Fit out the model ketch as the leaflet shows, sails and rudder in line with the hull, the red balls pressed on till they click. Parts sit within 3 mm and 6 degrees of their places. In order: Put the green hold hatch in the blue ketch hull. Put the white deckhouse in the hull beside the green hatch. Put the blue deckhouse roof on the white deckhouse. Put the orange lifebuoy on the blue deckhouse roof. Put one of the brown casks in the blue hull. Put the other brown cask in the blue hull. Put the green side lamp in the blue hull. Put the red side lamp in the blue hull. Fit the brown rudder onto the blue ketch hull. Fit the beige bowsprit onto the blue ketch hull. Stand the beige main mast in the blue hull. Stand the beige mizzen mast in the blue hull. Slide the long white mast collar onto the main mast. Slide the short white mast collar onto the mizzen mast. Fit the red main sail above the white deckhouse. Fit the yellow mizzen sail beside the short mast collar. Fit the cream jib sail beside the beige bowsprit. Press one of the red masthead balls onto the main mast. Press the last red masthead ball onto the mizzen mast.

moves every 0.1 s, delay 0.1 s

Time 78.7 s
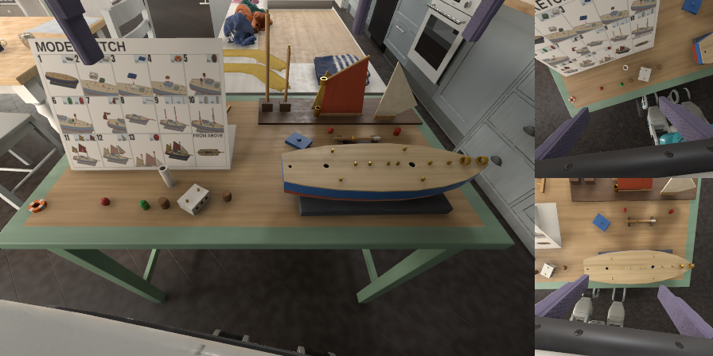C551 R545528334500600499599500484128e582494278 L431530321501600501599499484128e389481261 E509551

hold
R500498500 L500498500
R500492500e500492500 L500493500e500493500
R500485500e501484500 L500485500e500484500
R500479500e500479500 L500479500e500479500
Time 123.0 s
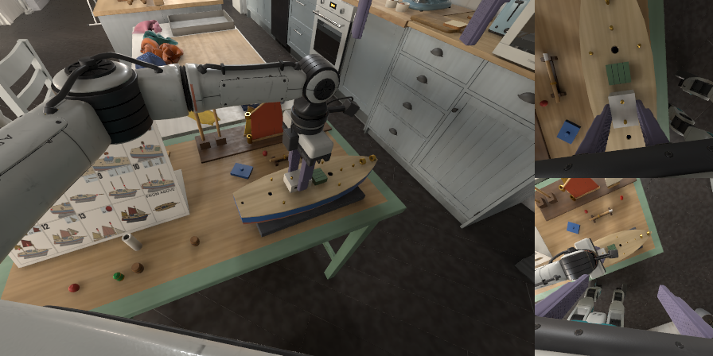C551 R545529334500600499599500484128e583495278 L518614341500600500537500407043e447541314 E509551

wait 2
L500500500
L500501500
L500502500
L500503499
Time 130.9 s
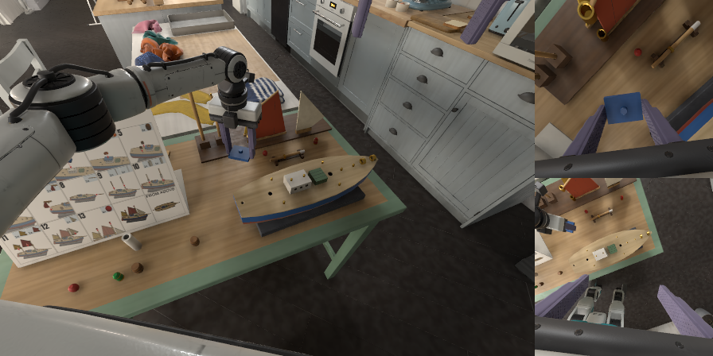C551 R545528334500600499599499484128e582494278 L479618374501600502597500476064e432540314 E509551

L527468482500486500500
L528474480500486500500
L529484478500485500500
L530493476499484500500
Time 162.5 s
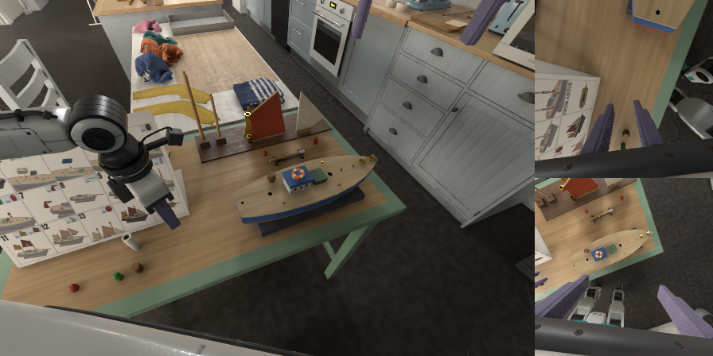C551 R545529334500600499599500484128e583495278 L438618311502600501573499432036e370540275 E509551

L465519474499495501500
L469523474499497501500
L474522476500498500500
L479519481500498500500
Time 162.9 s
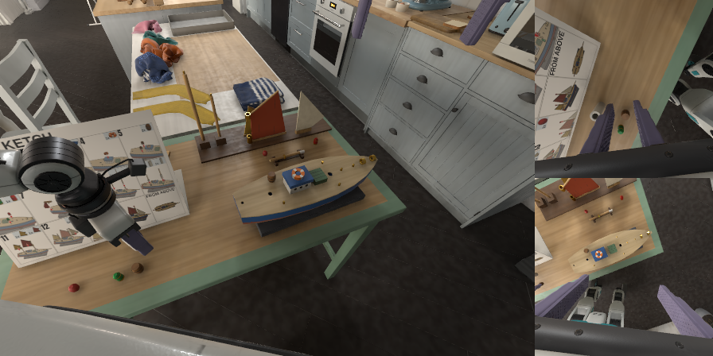C551 R545529334500600499599500484128e583495278 L424627300502600501577499436036e363539258 E509551

L485514486
L491509490
L495505494
L497503497
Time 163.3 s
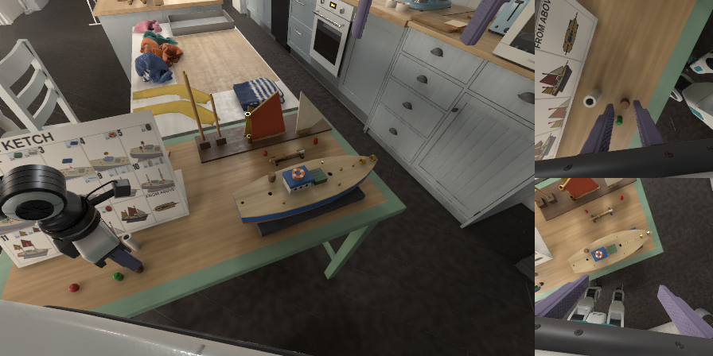C551 R545529334500600499599500484128e583495278 L419632295502600501578499437036e362538252 E509551

L499502498500499500500
hold
L500500500
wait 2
L500505500
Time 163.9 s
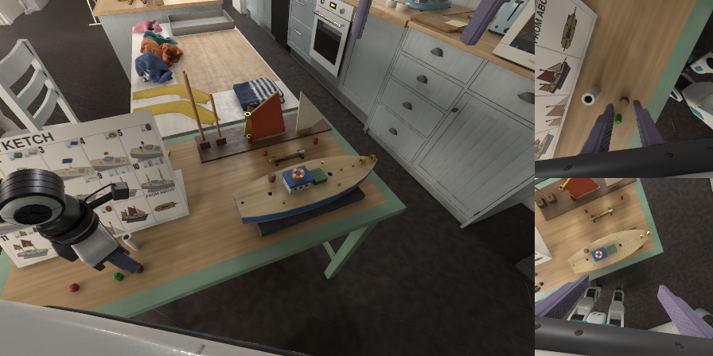C551 R545529334500600499599500484128e583495278 L419632294502600501578499438036e362538251 E509551

L500511499
L501517499500500501500
L501521499
L501519499
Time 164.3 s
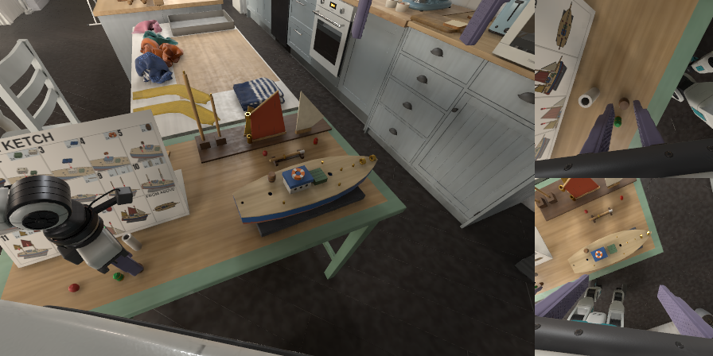C551 R545529334500600499599500484128e583495278 L419638294501600501578500438036e362540255 E509551

L500514499
L500508500
L500504500
hold
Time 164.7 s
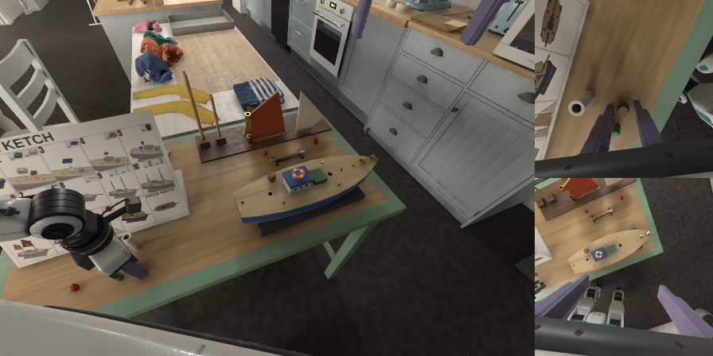C551 R545529334500600499599500484128e583495278 L419643294501600501578500438036e363541257 E509551

hold
L500500500
hold
L500500500500500500496
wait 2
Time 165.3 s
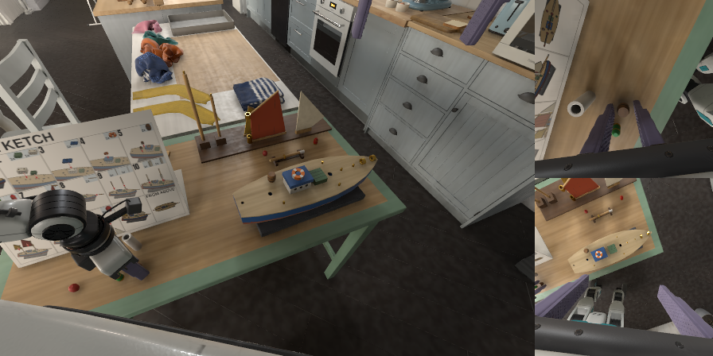C551 R545529334500600499599500484128e583495278 L419643294501600501578500438032e363541257 E509551

L500500500500500500496
hold
L500500500500500500496
hold
